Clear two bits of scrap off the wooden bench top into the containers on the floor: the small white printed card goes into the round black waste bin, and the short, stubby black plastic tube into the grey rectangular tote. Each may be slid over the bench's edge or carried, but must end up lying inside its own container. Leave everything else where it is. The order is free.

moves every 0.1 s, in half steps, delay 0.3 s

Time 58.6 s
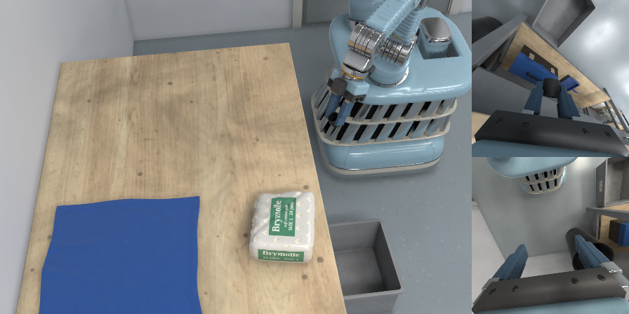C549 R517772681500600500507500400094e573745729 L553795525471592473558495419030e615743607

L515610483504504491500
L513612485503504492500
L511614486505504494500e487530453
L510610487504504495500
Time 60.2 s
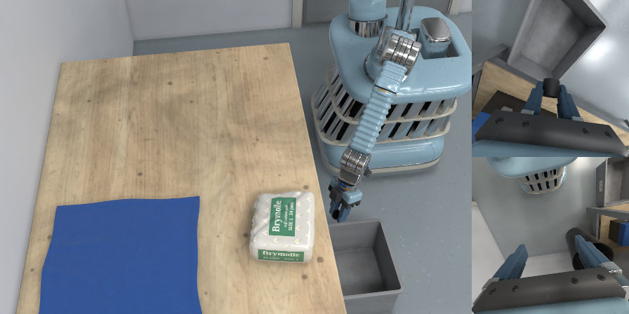C549 R517772681500600500507500400094e574745729 L560886514485598486549495413030e601773573

L507612498
L506612499497504500500
L506612502497504500500
L505612504497504500500
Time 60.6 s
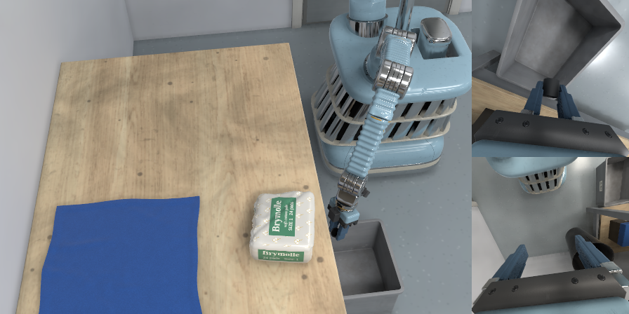C549 R517772681500600500507500400094e574745729 L561910513486598487546495411030e598789565

L506614505497504500500
L506614505496504502500
L507612508
L507612510496502502500
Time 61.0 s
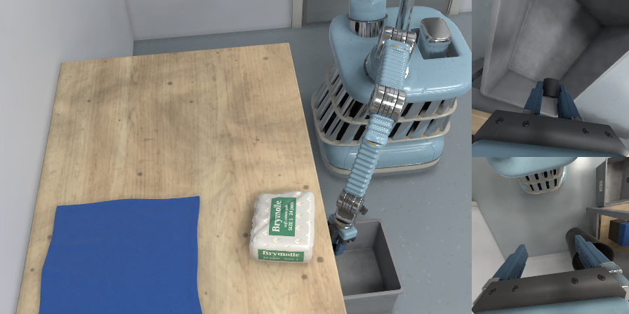C549 R517772681500600500507500400094e574745729 L562934514486598486544494410030e595807561

L507610510495504504500
L508612513495504504500
L508612513495502504500
L509606514493502502500
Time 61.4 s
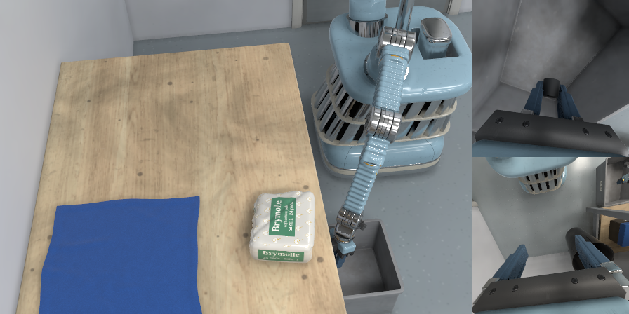C549 R517772681500600500507500400094e574745729 L564958515484598485542493409030e595829560

L508586513
L506560509496502502500
L502530504
L502510501
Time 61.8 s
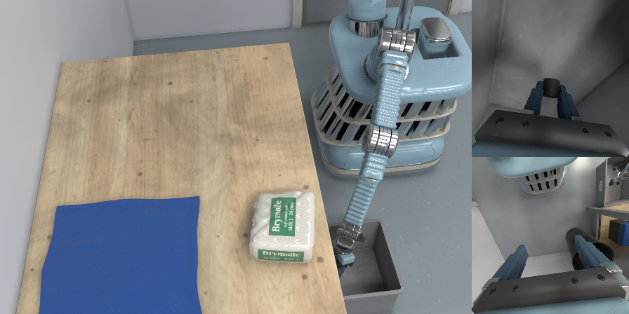C549 R517772681500600500507500400094e574745729 L565981518482597483540491409030e597853565

hold
hold
hold
hold
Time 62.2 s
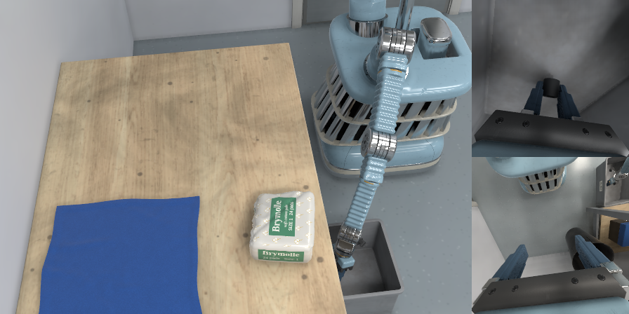C549 R517772681500600500507500400094e574745729 L566987519481597482539490409030e598864570

hold
L498494499
hold
hold
hold
L500496500499500502530
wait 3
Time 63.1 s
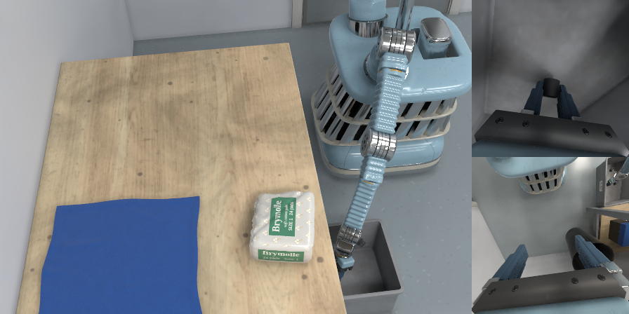C549 R517772681500600500507500400094e573745729 L565987519481597482539490409030e598864570

hold
hold
L500484500
L500460500
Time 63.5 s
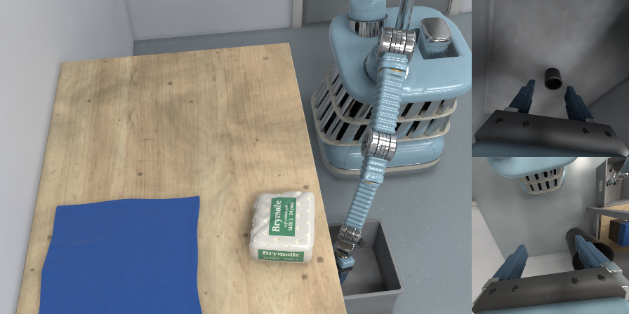C549 R517772681500600500507500400094e573745729 L565987519481596481539490409060e599864570

L500432500
L502410501
L502396501
L500390500
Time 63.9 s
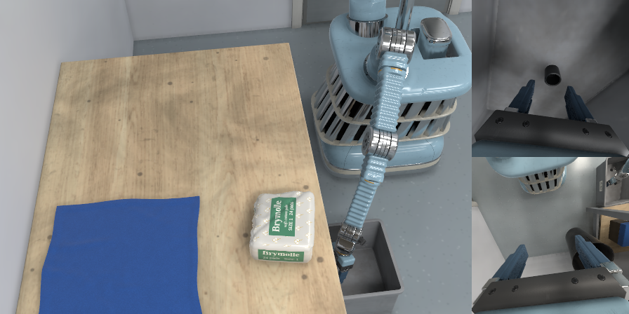C549 R517772681500600500507500400094e573745729 L565980519481596481539490409060e598855566

L500390500
L500390500
L500390500
L500392500
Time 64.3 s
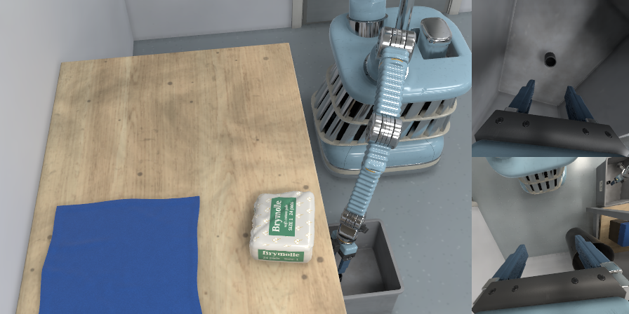C549 R517772681500600500507500400094e573745729 L565962519481596481539490409060e597837560

L500406500
L500426500
L499454502
L500478500
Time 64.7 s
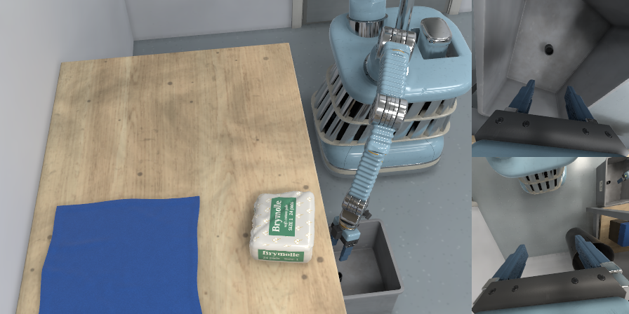C549 R517772681500600500507500400094e573745729 L566941519481596481540490409060e597815559

hold
hold
hold
hold
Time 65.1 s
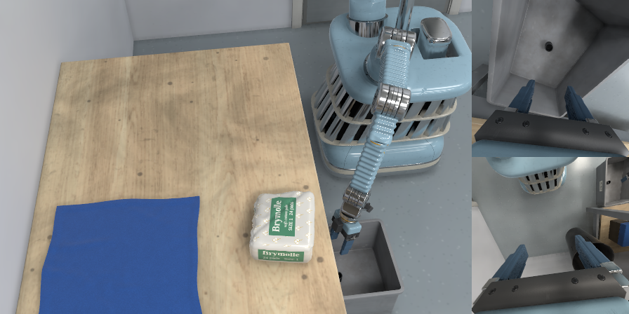C549 R517772681500600500507500400094e573745729 L565934519481596481539490409060e598806560

hold
hold
hold
hold
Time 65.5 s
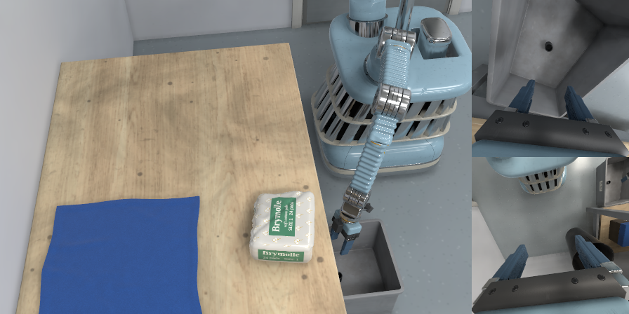C549 R517772681500600500507500400094e573745729 L566934519481596481539490409060e598806560

hold
hold
hold
hold
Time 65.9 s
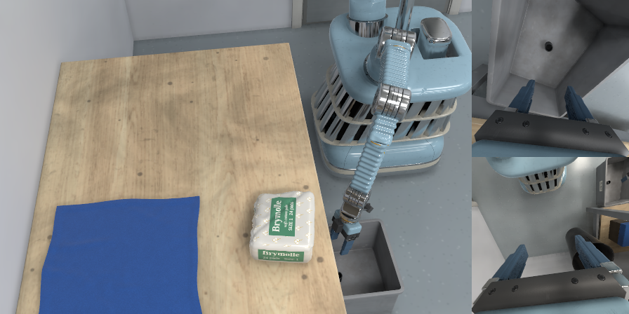C549 R517772681500600500507500400094e574745729 L566934519481596481539490409060e598806560

done
